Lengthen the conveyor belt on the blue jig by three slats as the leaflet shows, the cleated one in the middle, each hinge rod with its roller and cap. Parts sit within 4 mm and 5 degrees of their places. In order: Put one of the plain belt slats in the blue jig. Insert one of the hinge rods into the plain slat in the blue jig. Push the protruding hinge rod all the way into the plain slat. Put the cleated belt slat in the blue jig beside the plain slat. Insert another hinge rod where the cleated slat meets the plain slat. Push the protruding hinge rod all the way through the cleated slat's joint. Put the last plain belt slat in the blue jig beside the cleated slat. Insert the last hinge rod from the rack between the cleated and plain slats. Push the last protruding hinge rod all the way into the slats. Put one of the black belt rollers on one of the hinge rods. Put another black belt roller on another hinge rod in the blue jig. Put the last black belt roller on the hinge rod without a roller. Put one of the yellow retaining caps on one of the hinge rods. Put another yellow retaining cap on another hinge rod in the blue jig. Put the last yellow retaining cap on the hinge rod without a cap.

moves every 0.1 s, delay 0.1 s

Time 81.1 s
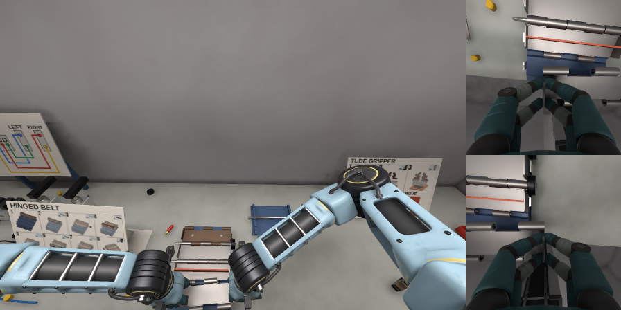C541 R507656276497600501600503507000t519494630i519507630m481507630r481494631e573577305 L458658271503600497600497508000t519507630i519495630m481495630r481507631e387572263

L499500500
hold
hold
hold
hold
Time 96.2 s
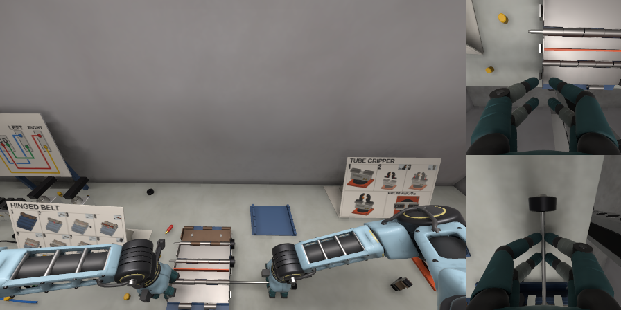C541 R532678285502600502499502400002t519491630i519509630m481509630r481491630e598586287 L447661277503600496600497500014t519515631i519485631m481485631r481515631e382569258

R448498501e456518522
R445498499e453518519
R447498499
R450499498500500500500
R459499499
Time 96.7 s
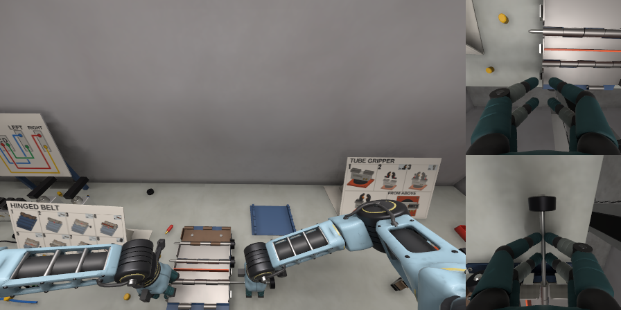C541 R512677285502600502499502400001t519491630i519508630m481509630r481491630e582593294 L447661277503600496600497500014t519515631i519485631m481485631r481515631e382569258

R470500499t500508497i500486493m500486493r500513495
R482499499t500503499i500495498m500495498r500504498
Rt500499500i500501500m500501500r500499500
R497498500t500497500i500503500m500503500r500497500
R500496500t500495500i500505500m500505500r500495500
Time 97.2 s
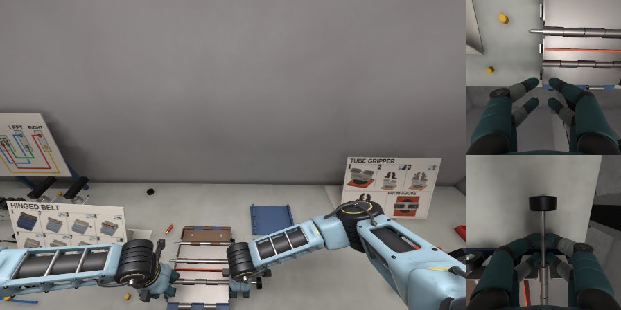C541 R505677285503600502499502400006t519489631i519511631m481511631r481489631e575595295 L447661277503600496600497500014t519515631i519485631m481485631r481515631e382569257

R503485499t500493500i500507500m500507500r500493500
R510474498500500501500t500502500i500499500m500498500r500502500
R533474498t500504499i500494498m500494498r500507498
R556480498t500503500i500497500m500497500r500504500
R570490498t500501500i500498500m500498500r500503499e563471482
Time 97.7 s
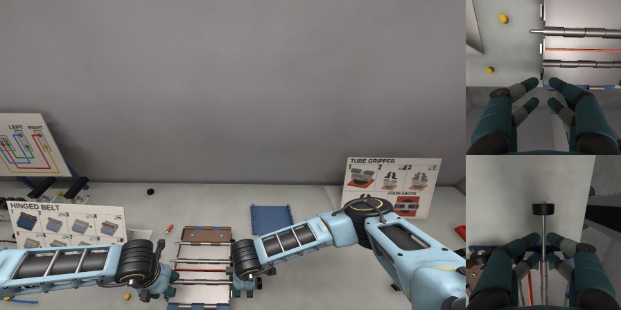C541 R512670285501600502499502400006t519488630i519511630m481511630r481490630e584591295 L448661277503600496600497500014t519515631i519485631m481485631r481515631e383569257

R569495498t500505498i500492497m500492497r500508496
R555499498t500501500i500498500m500498500r500502500
R539500498t500505498i500492497m500492497r500508497
R522501499t500499501i500501501m500501501r500499501
Rt500504499i500494498m500493498r500506498
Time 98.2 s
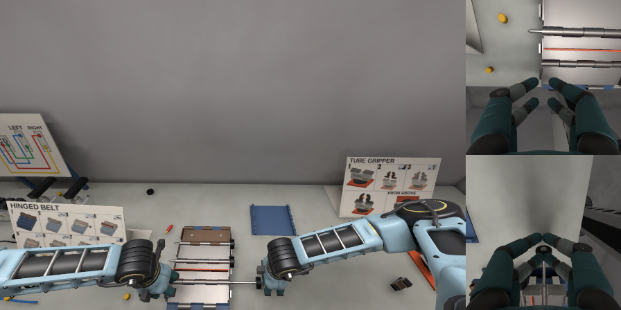C541 R531669285501600502499502400000t519491629i519506629m481507629r481494629e601583287 L447661277503600496600497500014t519515631i519485631m481485631r481515631e382569258

R504500499t500499501i500501501m500500501r500500501
Rt500503499i500494498m500493498r500506498
Rt500498501i500505502m500503501r500496501
Rt500498501r500496501
R500501498
R501510498r500498501
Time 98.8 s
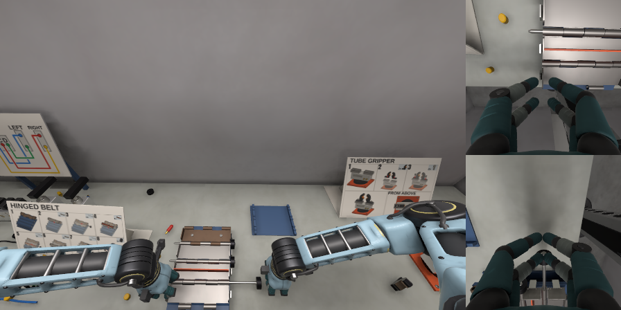C541 R533669285501600502499502400002t519490631i519509630m481509630r481491630e602582287 L447661277503600496600497500014t519515631i519485631m481485631r481515631e382569257

R499520497
R489524497
R477522498
R465514499
R457507500e463519516
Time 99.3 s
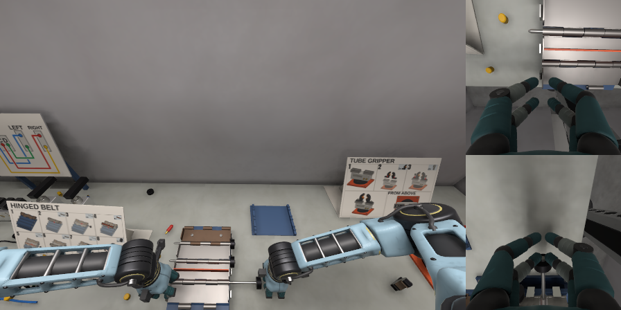C541 R529676284502600502499502400004t519490631i519510631m481510631r481490631e595588289 L447661277503600496600497500014t519515631i519485631m481485631r481515631e382569258

R454502500500500501500e461516516
R454500500m500501501e461514515
R460499500
R467499499
R476499499r500501500
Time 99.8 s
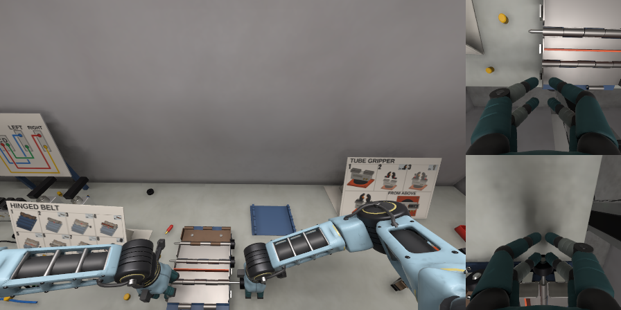C541 R513677285501600502499502400004t519490631i519510631m481511631r481489631e582593294 L447661277503600496600497500014t519515631i519485631m481485631r481515631e383569257

R485500499
R491500499
hold
Rr500501499
hold
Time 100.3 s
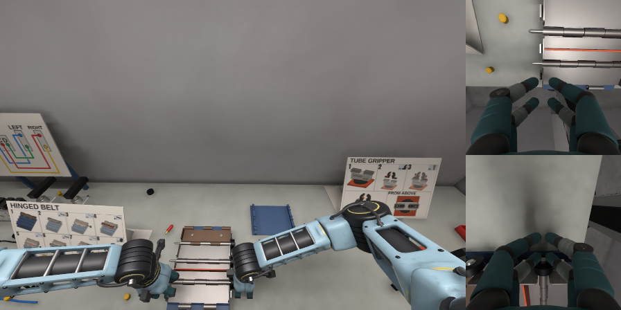C541 R507677285501600502499502400004t519490631i519510631m481511632r481489631e578595295 L447661277503600496600497500014t519515631i519485631m481485631r481515631e382569257

R500499499m500499499
hold
Rr500501500
hold
R502498499r500502500
R507490498
R512479498
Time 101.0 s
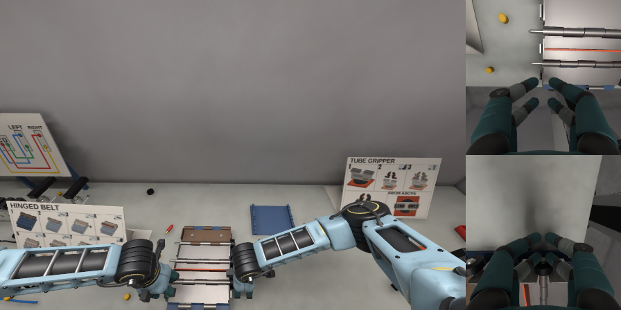C541 R508676284501600502499502400004t519490631i519510631m481510631r481490631e579594295 L447661277503600496600497500014t519515631i519485631m481485631r481515631e382569257

R514466498r500500499
R512459499r500499500
R507461500
R504469500
R502481500
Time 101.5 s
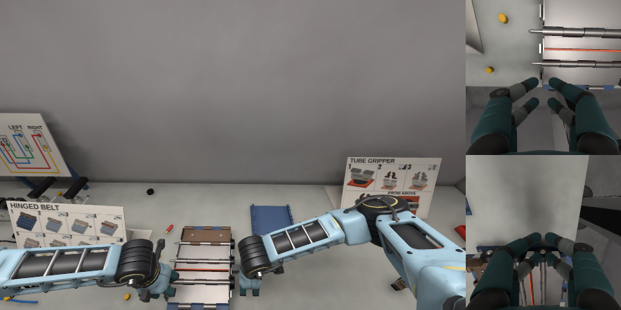C541 R511663285500600502499502400004t519490631i519510631m481510631r481490631e585589296 L447661277503600496600497500014t519515631i519485631m481485631r481515631e382569257

R501490499
hold
hold
hold
B501501499
B505506493
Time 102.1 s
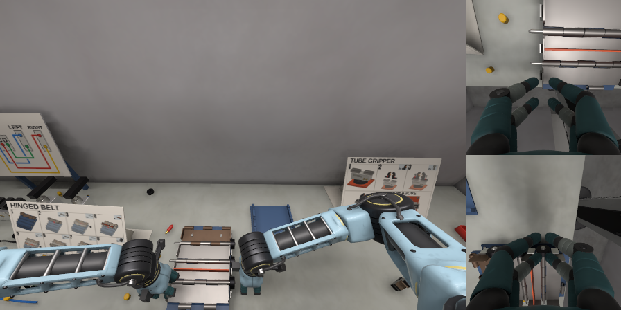C541 R512661284501600502499502400004t519490631i519510631m481510631r481490631e585588296 L447661277503600496600497500014t519515631i519485631m481485631r481515631e382569258

B512515482
B522525469
B531535457
B538542447
B542547441
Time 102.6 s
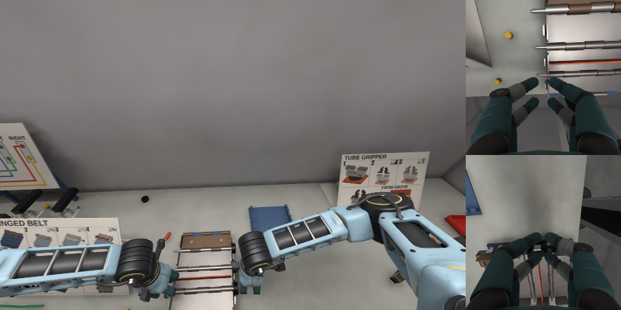C541 R511661285501600502499502400004t519490631i519510631m481510631r481490631e582588297 L446661277503600496600497500014t519515631i519485631m481485631r481515631e379569263

B544549439
B544548441
B540544445
B534537453
B526529463
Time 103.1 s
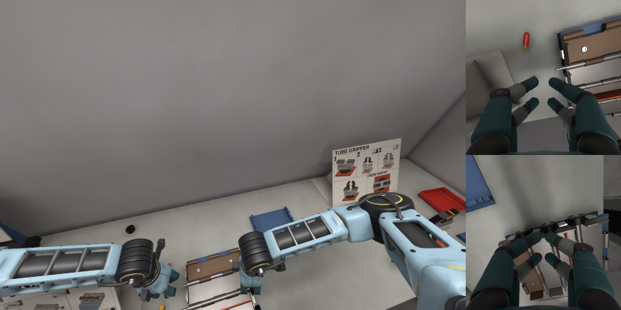C541 R512661284501600502499502400004t519490631i519510631m481510631r481490631e586588295 L448661277503600496600497500014t519515631i519485631m481485631r481515631e382569260

L504498497500501500500 B517520476
B508509489
hold
hold
hold
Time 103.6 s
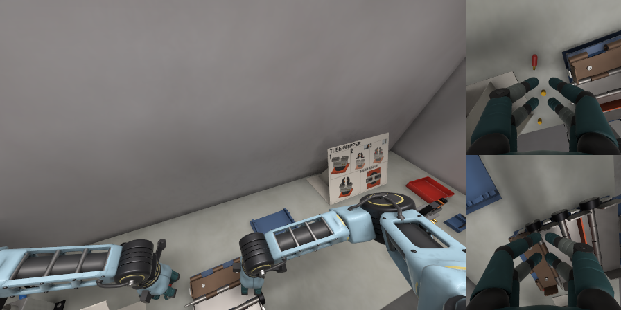C541 R512661284501600502499502400004t519490631i519510631m481510631r481490631e586588295 L448661276503600495600496499014t519515631i519485631m481485631r481515631e383569257

hold
hold
hold
L500500499
hold
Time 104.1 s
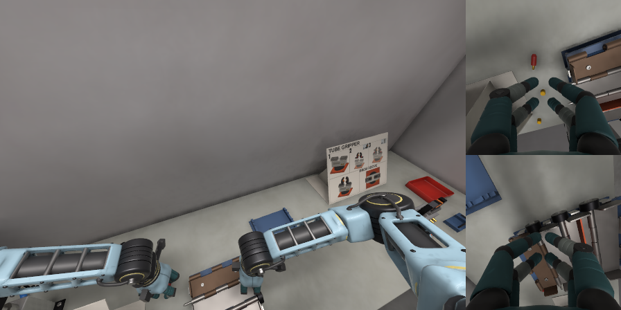C541 R512661284501600502499502400004t519490631i519510631m481510631r481490631e586588295 L448661277504600495600496499014t519515631i519485631m481485631r481515631e383569257

hold
hold
hold
L490503505500505501500t500505500i500494500m500494500r500506500
R501499498 L478506512499512503500t500514500i500485500m500485500r500515500
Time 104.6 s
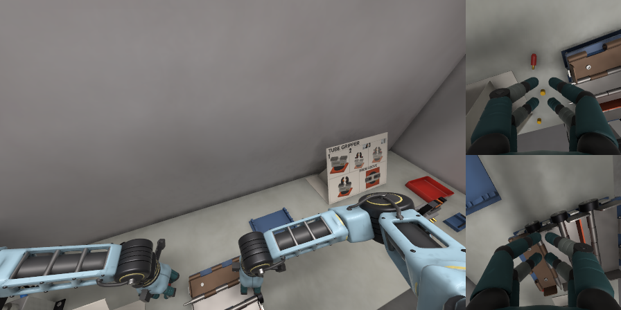C541 R512661284501600502499502400004t519490631i519510631m481510631r481490631e585588296 L447661277503600495600497499015t519516631i519485631m481485631r481515631e382569257

L460510522498521506500
L445513531496529508500i500491500r500509500
R501500499 L434516537495534509500
L429518540494537510500
L427519542493538510500
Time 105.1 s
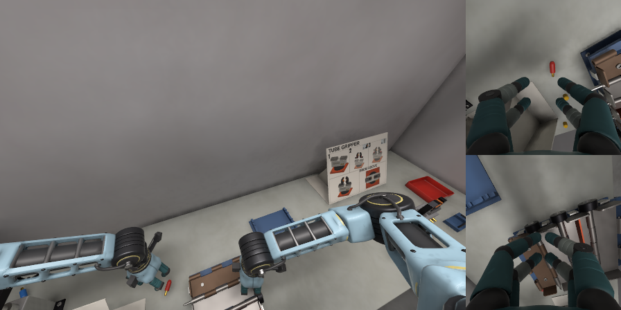C541 R512660284501600502499502400004t519490631i519510631m481510631r481490631e585588296 L429666287494599492595503469042t519529631i519471631m481471631r481529631e381566257

L426520542492538509500e507505510
L426519542490538509500e509508512
L427519541489538509500e513509517
L428518541488538509500
L430518540488536508500
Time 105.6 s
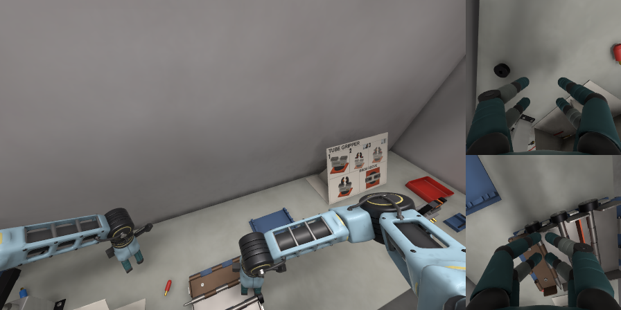C541 R512660284501600502499502400004t519490631i519510631m481510631r481490631e586588296 L400673303477596486567506426042t519529631i519471631m481470631r481529631e385568261

L438519535489531507500
L450519528491525506500
L468518518494517504500
L484516509
L495513503
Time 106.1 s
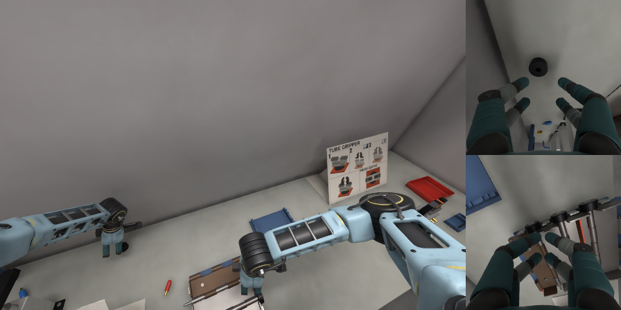C541 R512660284501600502499502400004t519490631i519510631m481510631r481490631e586588295 L378680315465592484537498407042t519529631i519471631m481470631r481529631e393575268

L500509500
hold
hold
hold
hold
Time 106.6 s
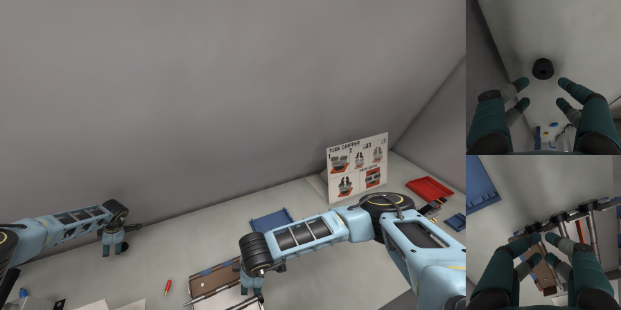C541 R512660284501600502499502400004t519490631i519510631m481510631r481490631e586588295 L377683316464592484535498406042t519529631i519471631m481470631r481529631e394577269

L503504500
L504509500
L504512500501501500500
L503512500
L502510499
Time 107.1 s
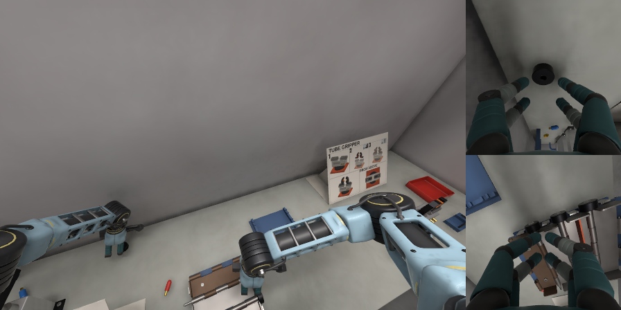C541 R512660284501600502499502400004t519490631i519510631m481510631r481490631e586588295 L378686316464592485535498406042t519529631i519471631m481470631r481529631e396579270

L502507499t500494500i500506500m500506500r500494500
L502504500t500488500i500512500m500512500r500488500
L502503499t500489500m500512500
Lt500498499i500505499m500504499r500496499
L501501499t500495497i500509496m500504497r500495497
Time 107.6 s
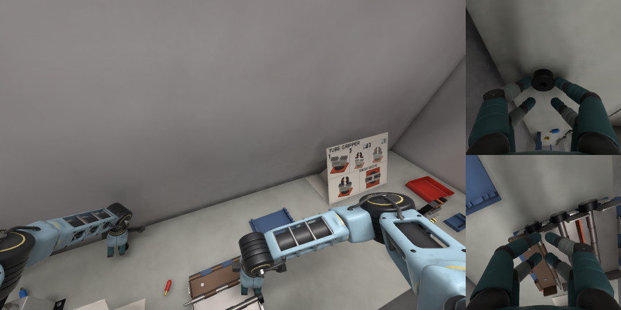C541 R512660284501600502499502400004t519490631i519510631m481510631r481490631e585588296 L378688316464592485534499406032t519523632i519475632m481481631r481519631e397581270

Lt500493496i500514494m500507496r500493496
Li500513495
Lt500490498i500515496m500507498r500493498
hold
Lm500502500r500497500
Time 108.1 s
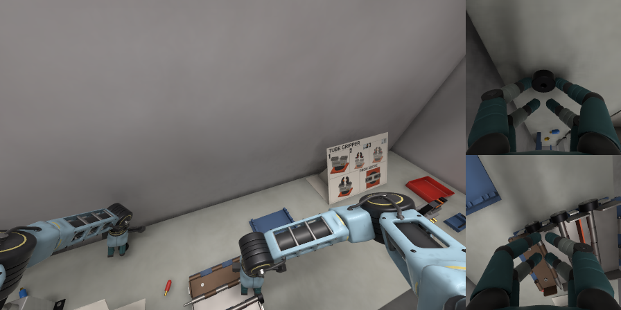C541 R512660284501600502499502400004t519490631i519510631m481510631r481490631e586588296 L378689316464592485534499406031t519523631i519476631m481489627r481510627e398581270

hold
R502498500t500504500i500496500m500496500r500504500 L501498499
R511491505500499500500 L502487499
R522481512500497500500t500504500i500496500m500496500r500505500 L507474500
R539466522500496500500t500501500i500499500m500499500r500501500 L524458503500501500500
R553454529500494500500t500504498i500493497m500493497r500507497 L545449506500502500500
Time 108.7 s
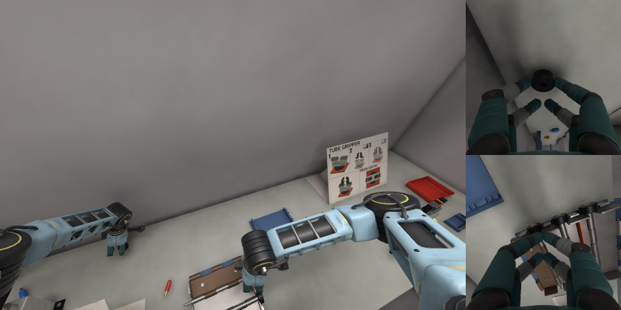C541 R516657286501600502500502400000t519493631i519507631m481507631r481493631e592584294 L379685316464592486534499406031t519523631i519476631m481489627r481509627e395577269

R563447534500493500500t500509496i500486493m500486493r500514493 L561445511500503500500
R568445536500492500500t500513493i500480489m500480489r500520489 L570445514500503500500
R569444537500492500500t500512494 L573446515499503500500
R568445537500493500500 L574446515499503500500
R562448533500493499500 L574446514499504500500
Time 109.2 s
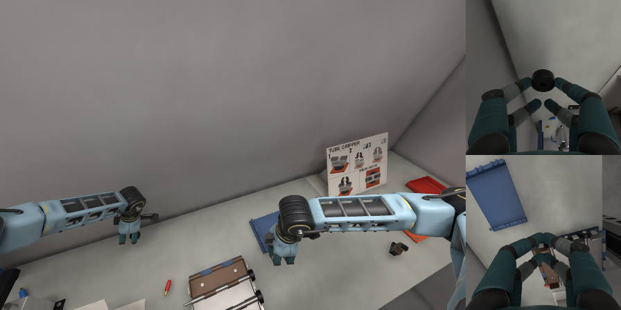C541 R539638300500600502509502400000t519495630i519506630m481505630r481495631e613566279 L402665321464592487531499405031t519523631i519476631m481489627r481509627e395566274

R555454528500494499500 L573446514499504500500e528477524
R543464521500495499500 L574447513500504500500
R530474515 L575447513500503500500
R518485508 L576448512500504500500
L575449513499504499500
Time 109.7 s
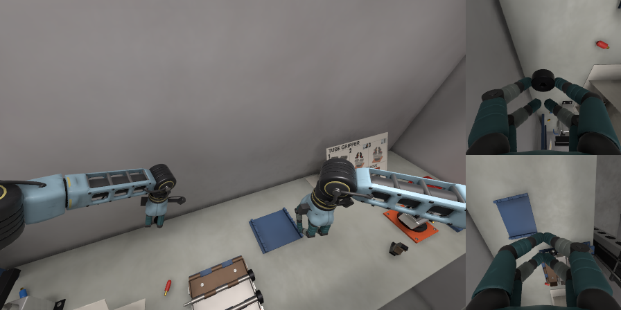C541 R557623309500600502516502401000t519495630i519506630m481505630r481495631e620559267 L430645327463592489526499403030t519523631i519476631m481489627r481509627e407558283

L574449513499504499500
L573449513499503499500
L571449512500503499500
L569450511500504500500
L563454510
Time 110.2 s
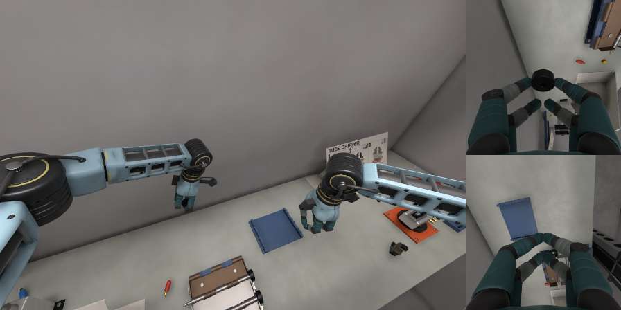C541 R558622310500600502516502401000t519495630i519506630m481505630r481495631e620558266 L458626333463592490521498402030t519523631i519476631m481489627r481509627e426552290

L555459509501503500500
L542469506501502499500
L529478504501502499500
L516487501
L507493500
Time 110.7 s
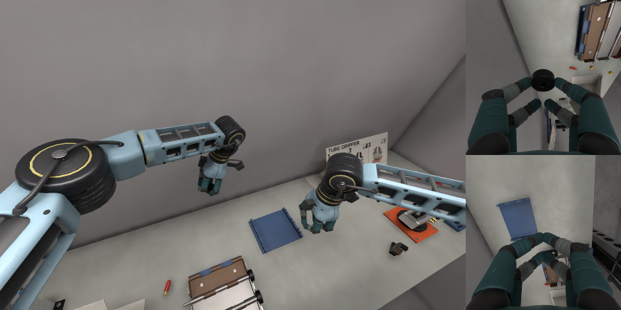C541 R558622310500600502516502401000t519495630i519506630m481505630r481495631e620559267 L476612336462592491518498402030t519523631i519476631m481489627r481509627e440549291

hold
R499499499
hold
hold
hold
hold
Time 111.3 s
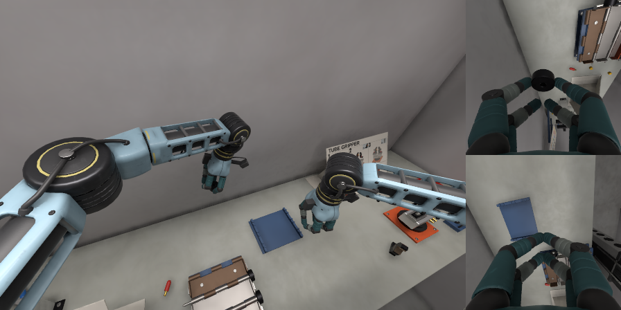C541 R558622310500600502516502401000t519495630i519506630m481505630r481495631e620559267 L477611337463592492517498402030t519523631i519476631m481489627r481509627e442548291

R498499498 L498499498
hold
L498499498
L498499498
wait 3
B493502504
B481505510
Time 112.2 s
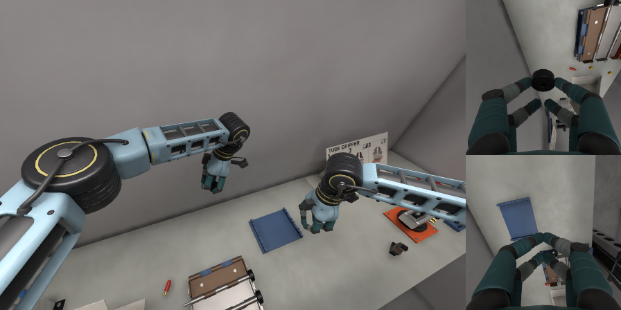C541 R558622310500600502516502401000t519495630i519506630m481505630r481495631e620559266 L477611336463592492517498402030t519523631i519476631m481489627r481509627e441548290

B466509517
B455512522
B445515527
B439516530
B437517531
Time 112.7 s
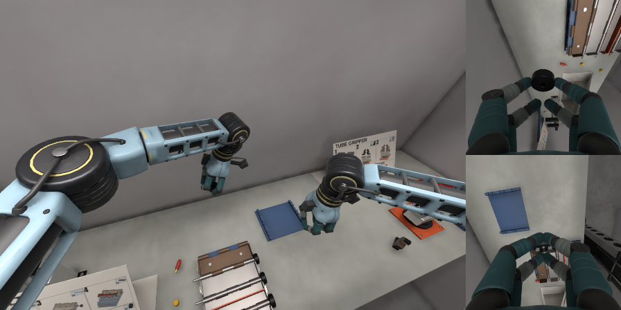C541 R558621309500600502516502401000t519495630i519506630m481505630r481495631e619558264 L477611335463592492518498402030t519522631i519476631m481489627r481509627e439548286

B439516530
B445515527
B453512524
B464509518
B478506511
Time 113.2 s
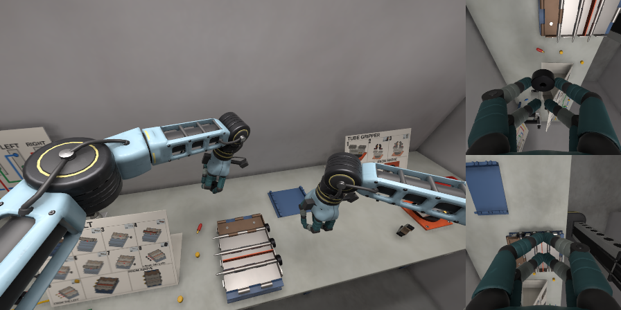C541 R558622311501600502516502401000t519495630i519506630m481505630r481495631e620559268 L477611337463592492518498402030t519522631i519476631m481489627r481509627e442549290

hold
L500501503
hold
hold
hold
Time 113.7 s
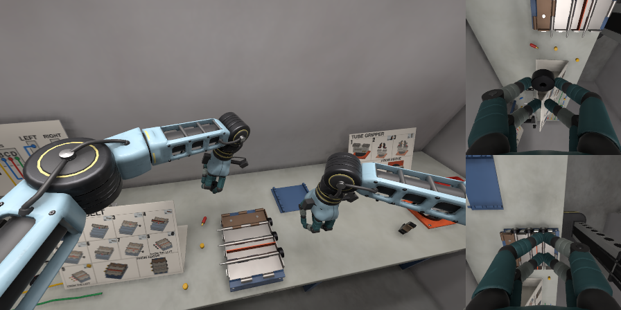C541 R558622310500600502516502401000t519495630i519506630m481505630r481495631e620559266 L477612337463592491517498402030t519522631i519476631m481489627r481509627e441548290

hold
hold
hold
hold
hold
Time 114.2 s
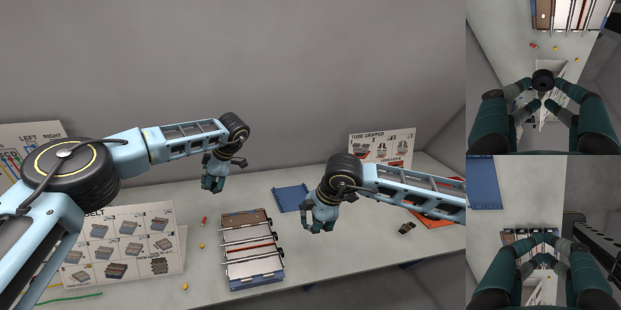C541 R558622310500600502516502401000t519495630i519506630m481505630r481495631e620559267 L477611337463592492518498402030t519522631i519476631m481489627r481509627e441548291

hold
hold
hold
R499501498 L499501498
R499506499e499507501 L499506499e502508500
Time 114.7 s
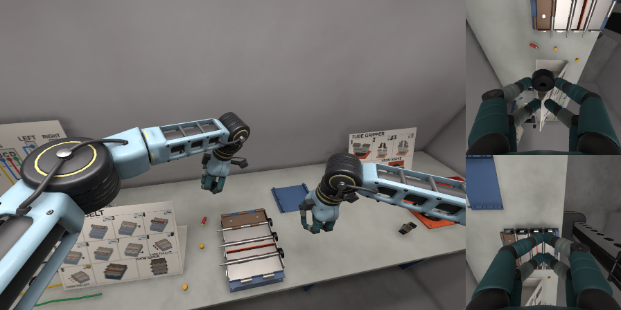C541 R558622310500600502516502401000t519495630i519506630m481505630r481495631e620559267 L477611336463592492517498402030t519522631i519476631m481489627r481509627e441548291

R499513499e499514501 L499513499e502515500
R499521499e500522501 L499521499e502522500
R499528499e500527501 L499527498e502528500
R499534499e499531501 L499534498e502533500
R499535499e499532501 L499535498e502534500
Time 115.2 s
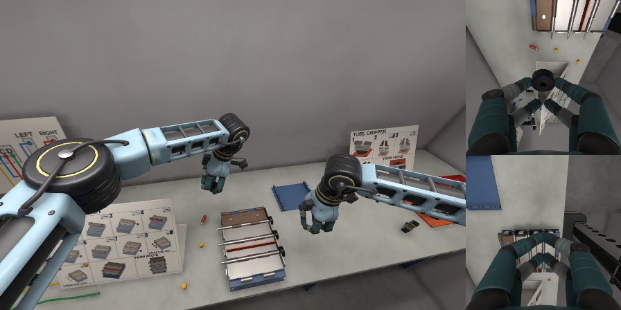C541 R558622310500600502516502401000t519495630i519506630m481505630r481495631e620560267 L477612336463592492518498402030t519522631i519476631m481489627r481509627e441550291

R499532499e499531501 L499532498e502532500
R499529499e500530501 L499529498e502530500
R499530499e500530501 L499530498e502531500
R499530498e500531501 L499530498e502532500
R499531498e500532501 L499530498e502533500
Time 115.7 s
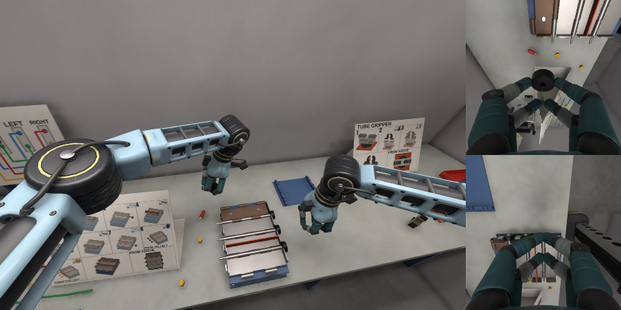C541 R558623310500600502516502401000t519495630i519506630m481505630r481495631e620560267 L477613336463592492518498402030t519522631i519476631m481489627r481509627e441550291

R499531498e500533501 L499531499e502533500
R499532499e500533501 L499532499e502534500
R499532499e500533501 L499532499e502534500
R499531499e500533501 L499531498e502533500
R499531499e500533501 L499531498e502533500
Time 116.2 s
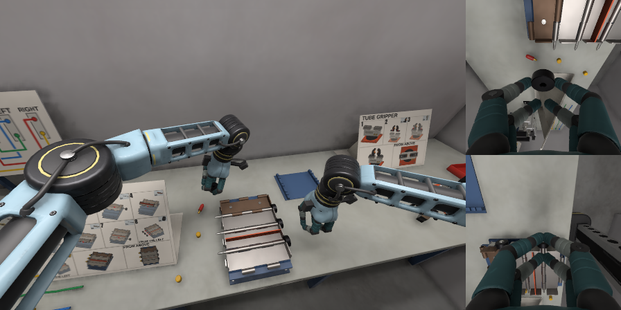C541 R558623310500600502516502401000t519495630i519506630m481505630r481495631e620560267 L477613337463592492518498402030t519522631i519476631m481489627r481509627e441550291

R500531499e500533500 L499531498e501533500
R500529499e500532500 L499529498e501532500
R500524499e500531500 L499524499e501529500
R499517498e500523500 L499516499e502521500
hold
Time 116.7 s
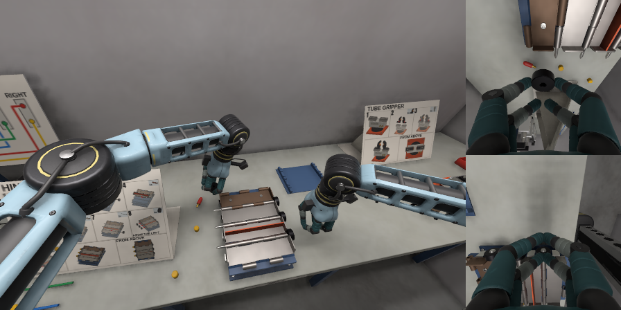C541 R558622310500600502516502401000t519495630i519506630m481505630r481495631e620560267 L477612336463592492517498402030t519522631i519476631m481489627r481509627e441550291

L499503498
hold
hold
hold
R500509499 L501512500
